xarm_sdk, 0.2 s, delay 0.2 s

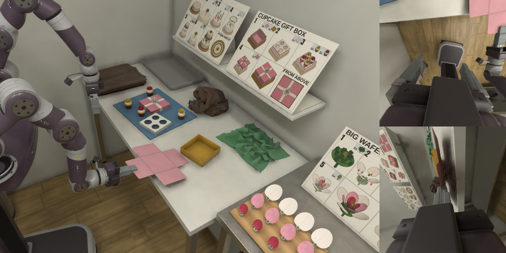R 478 -52 61, 94 25 -22, -21 -7 -98, 0. L 369 186 253, 0 0 -100, 0 -100 0, 94. Base. Camera 399 -918 983, 27 73 -62, 95 -31 5
right.set_servo_cartesian([478.4, -51.5, 61.4, -102.6, -1.0, -74.8])
right.set_gripper_position(0)
left.set_servo_cartesian([369.3, 186.4, 252.7, 179.9, 0.2, 0.0])
left.set_gripper_position(850)
base.move(0.0, 0.0, 0.0)

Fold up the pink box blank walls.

right.set_servo_cartesian([475.1, -53.0, 64.6, -103.0, -0.9, -74.8])
right.set_gripper_position(4)
left.set_servo_cartesian([369.8, 186.1, 252.8, 180.0, 0.1, 0.0])
base.move(-0.2, -0.1, 0.0)
